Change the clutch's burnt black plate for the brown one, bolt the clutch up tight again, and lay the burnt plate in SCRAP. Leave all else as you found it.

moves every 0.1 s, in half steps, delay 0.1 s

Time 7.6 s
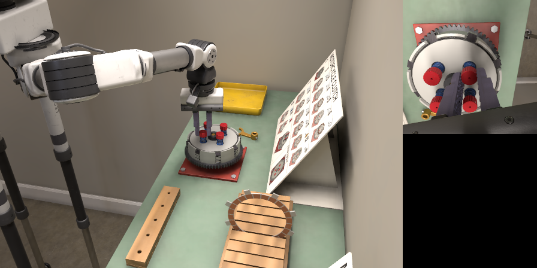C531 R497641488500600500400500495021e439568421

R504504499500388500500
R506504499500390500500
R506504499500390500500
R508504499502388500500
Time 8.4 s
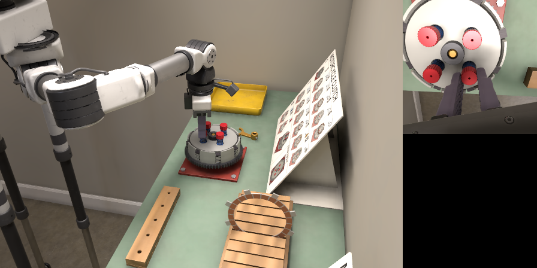C531 R496641487499600499514499401021e439579418

R509504505502388498500e506532497
R507504507504388499500
R507504507504388499500
R506502509502388500500
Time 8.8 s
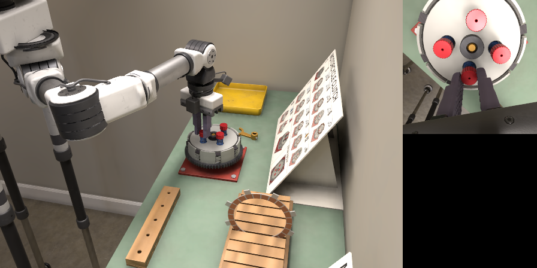C531 R496641487500600499576499435021e440584417

R504502510502388500500
R502502510504388499500
R502502510504388501500
R500502510502388502500
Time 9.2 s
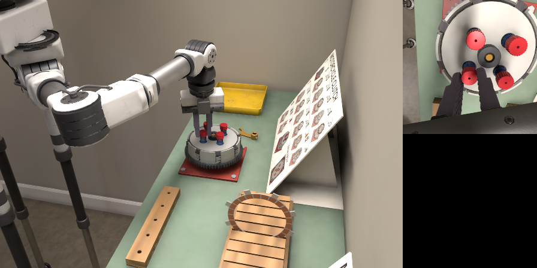C531 R497641487501600499597500522021e440587417

R500502510502388502500
R498502510502388502500
R497502509502388502500
R495502507501388504500e504524499
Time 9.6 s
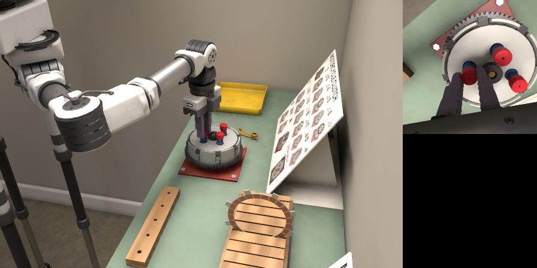C531 R498641487501600499549500587021e441590417

R495502505501388504500
R495502505501394504514
R494502503500422502500
R494502503500452502500
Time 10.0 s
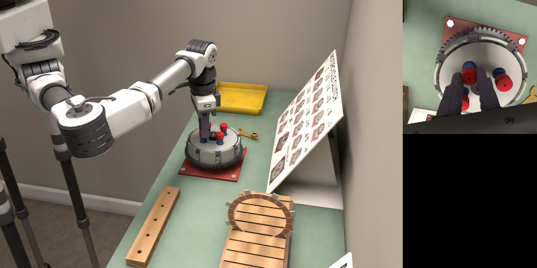C531 R498641488501600500471500596021e442593417

R496502503500476502500
R498502500500500502500
R500500498500548502500
R500500498500594500500
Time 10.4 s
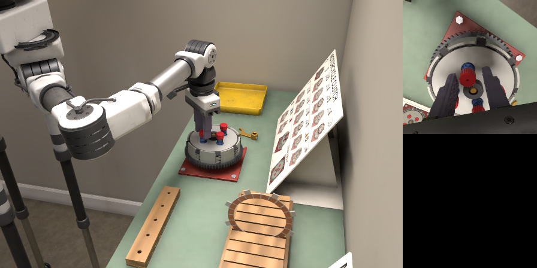C531 R497641488500600500452500588035e442594417

R500500500500614500500
R500500500500618500500
R500500500500618500500
R500500500500618500500e500492502
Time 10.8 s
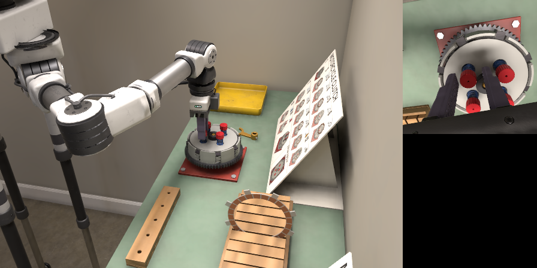C531 R497642488500600500529500596035e441591417

R500500500500618500500
R500500500500618500500
R500498500500618500500
R500498500500618500500
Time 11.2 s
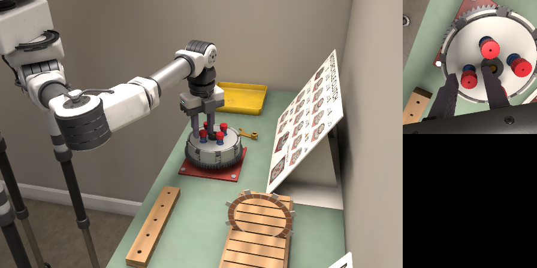C531 R497642488500600500593500538035e441588417

R500500500500618500500
R500502500500618500500
R500502502500618500500e498488500
R500500502500618500500
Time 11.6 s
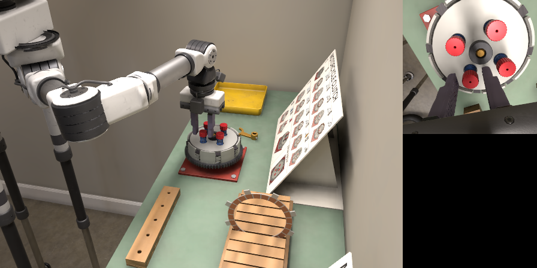C531 R497642488500600500587500451035e440584418

R500500502500618498500
R500500500500618498500
R500500498500618500500
R500500500500618500500
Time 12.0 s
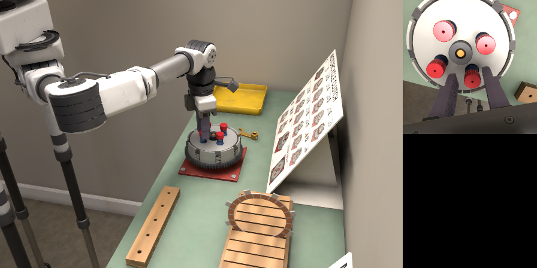C531 R497642488500600500517500401035e440580418

R500498500500616500500e499480504
R500500500500616500500
R500500498500618500500
R500500500500618500500
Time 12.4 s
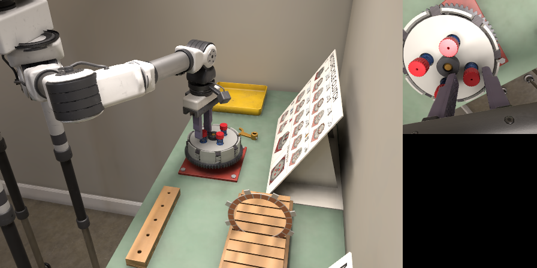C531 R497642488500600500434500425035e439575419

R500500500500618500500
R502500500500612500466
R500500500500582500500
R500500500500548500500
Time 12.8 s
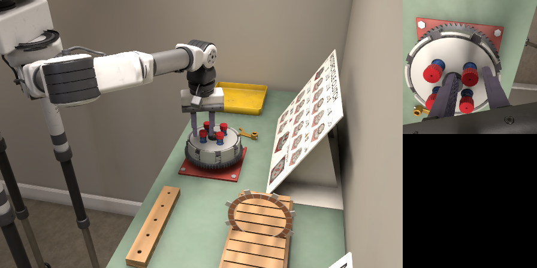C531 R497642488500600500400500493035e439567421

R500500500500522500500e500502498
R500500500
hold
hold
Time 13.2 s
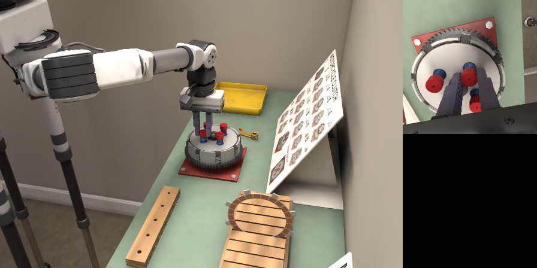C531 R497642488500600500403500525021e438566421

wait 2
R500500500502450500500
R500500500502400500500
R502500500500384500500
R502498500500382500500
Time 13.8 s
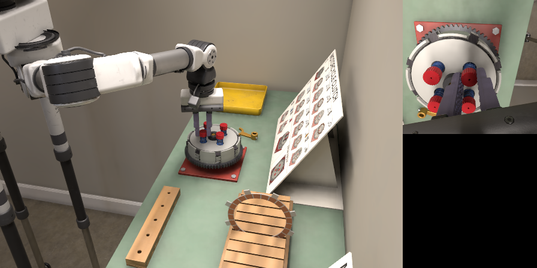C531 R497642488500600500401500488020e439569420

R504498499500382500500
R504500499500382500500
R504500501500382500500e505534493
R506500501500382500500
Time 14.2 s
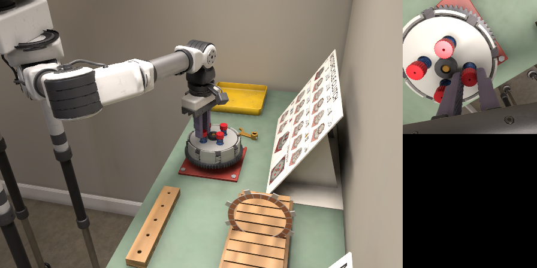C531 R496642488500600500447500415020e439575419

R505500503500382500500
R505500503502382498500
R505500503502382498500
R505500505502382500500
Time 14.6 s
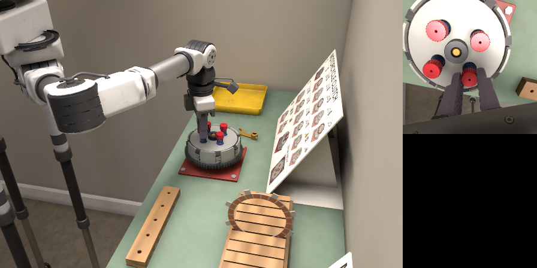C531 R496642487500600499532499405020e440581418

R503500506502382500500
R503498508502382500500
R503498508502382500500
R501500508502380500500
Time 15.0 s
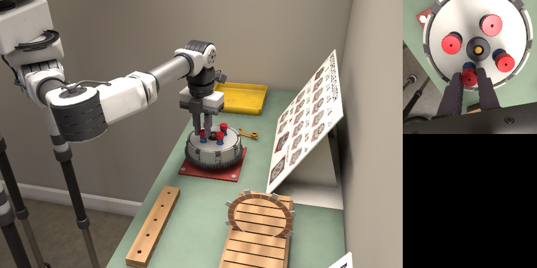C531 R497641487500600499594500465020e440585417

R501500508502380502500e504526497
R499500508502382502500e506526501
R499500508502382502500
R499500508502382502500
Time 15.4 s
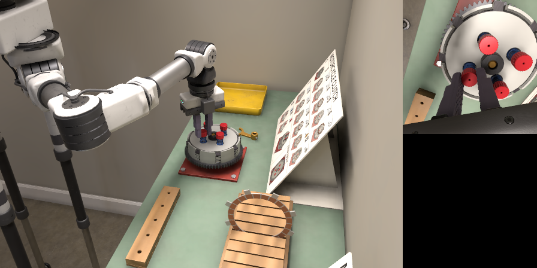C531 R497641487501600499586500551020e441589417

R497500509500382502500
R497500507500380502500
R497500507500380502500
R497500505500388502515
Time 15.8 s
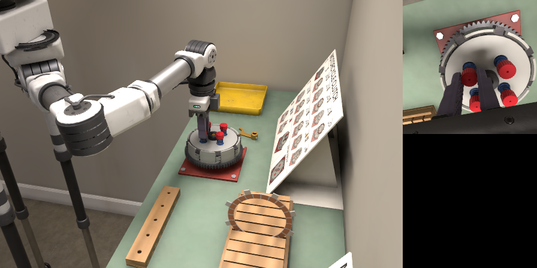C531 R497641487501600500513500599020e441592417

R497500505500418502514
R496500503500452502500
R498500500498478502500
R500500498498502500500
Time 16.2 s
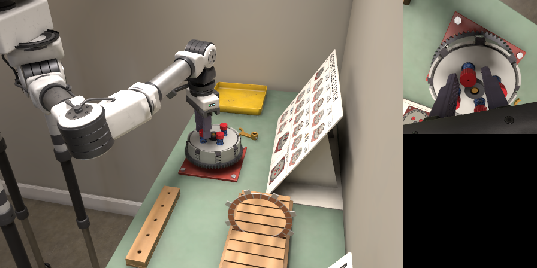C531 R497641488500600500455500589033e441594417

R500500500500550500500e500500500
R500500500500594500500
R500500500500614500500
R500498502500618500500
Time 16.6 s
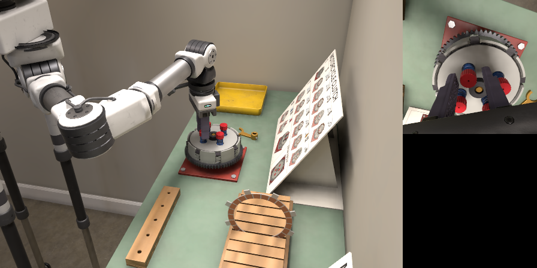C531 R497641488500600500484500599034e442593417

R500498502502618500500
R500500500500618500500e498494498
R500500500500618500500
R500500500500618500500
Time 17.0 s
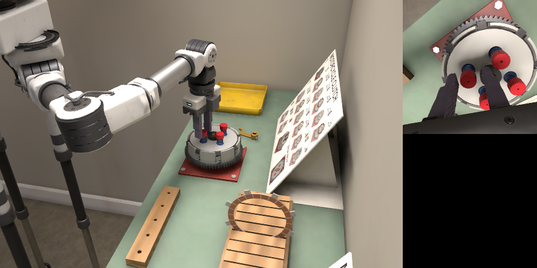C531 R497641488500600500567500574034e441590417

R500500500500618500500
R500500498500618500500
R500500498500618500500
R500502500500618500500
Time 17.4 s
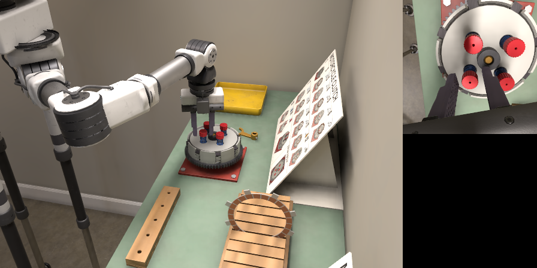C531 R497641488500600500600500505034e441586417

R500502500500618498500
R500500500500618498500e498486502
R500498500500618500500
R500500502502618500500
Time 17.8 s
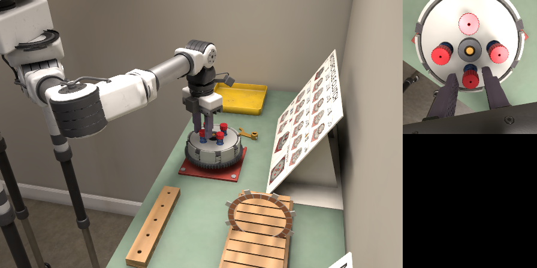C531 R497641488500600499558499418034e440582418

R500500500500618500500
R500500498500618500500
R500498500500618500500
R500498500500616500500
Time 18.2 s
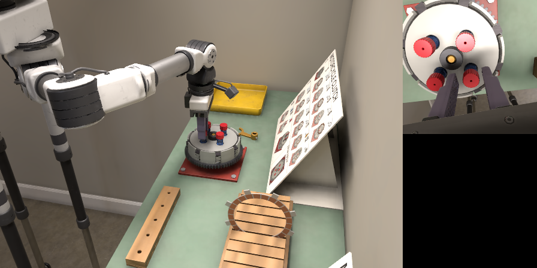C531 R497641488500600500472500404034e439577418

R500500500500616500500
R500500502500618500500e499478506
R500500500500618500500
R500500500500612500466
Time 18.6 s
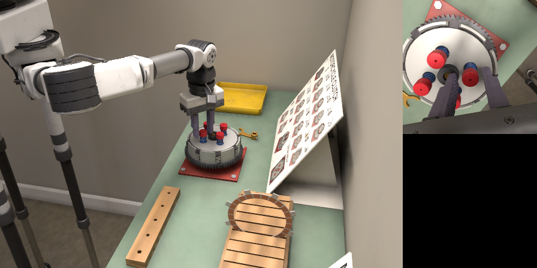C531 R497641488500600500413500451034e439571420

R500500500500582500500
R500500500500548500500
R500500500500522500500
R500500500
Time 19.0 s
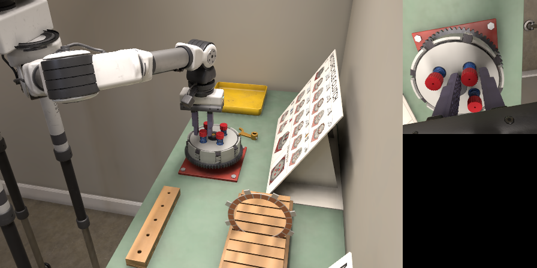C531 R497641488500600500402500522021e438566421

hold
hold
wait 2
R500500500500450500500
R500500500500400500500
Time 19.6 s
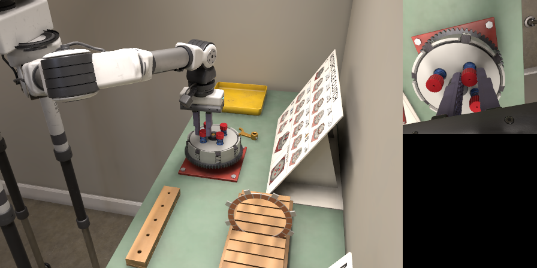C531 R497641488500600500403500525020e438566421

R502498500500384500500
R502498500500382500500e505536491
R502498500500382500500
R502498500500382500500
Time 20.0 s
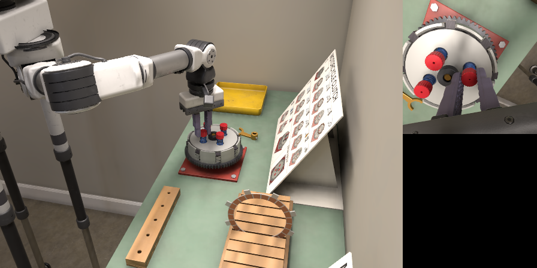C531 R496641488500600500415500447020e439573419

R504500501500382500500
R504500501500382500500
R504500501500382500500
R505498503500382500500
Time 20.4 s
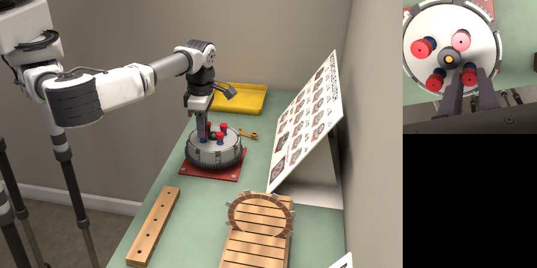C531 R496641487500600500478500403020e439578418

R505498503500382500500
R505498503502382500500e506526499
R505500503502382500500
R503500504502382500500
